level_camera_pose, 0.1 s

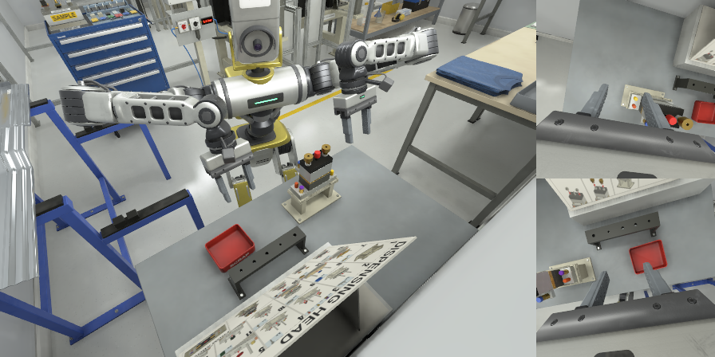R -96 492 420, 20 94 -28, -83 1 -56, 60. L 232 453 584, 20 93 -30, -83 -1 -56, 60. Base. Camera 714, -3 73 68, 100 5 0
R476623355520594472417501444060 L558613396520593470417499444060 B500500500

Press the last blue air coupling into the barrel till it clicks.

R476623355520594472417500444060 L570618397519594471417500444060
